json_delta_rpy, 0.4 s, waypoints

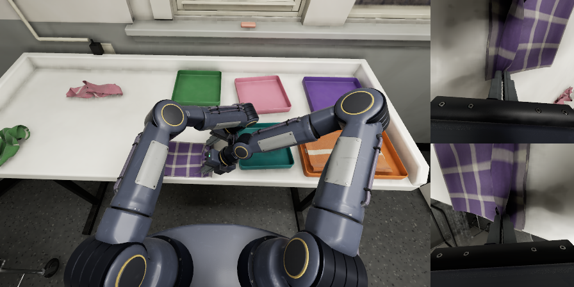R 401 40 26, 0 62 -79, 0 -79 -62, 3. L 534 24 26, 1 62 -79, 0 79 62, 2. Base. Head 0 56. Camera 45 -1 749, 56 0 -83, 0 -100 0

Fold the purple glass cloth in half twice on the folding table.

{"right": {"position": {"x": 0.1, "y": 0.9, "z": 5.9}, "rotation": {"roll": 0.0, "pitch": 0.1, "yaw": 0.0}, "grip": 0.16}, "left": {"position": {"x": 0.0, "y": 3.3, "z": 9.1}, "grip": 0.15}, "base": {"forward": 0.0, "left": -0.1, "turn_left": 0.0}, "head": {"pan": -0.1, "tilt": 0.0}}
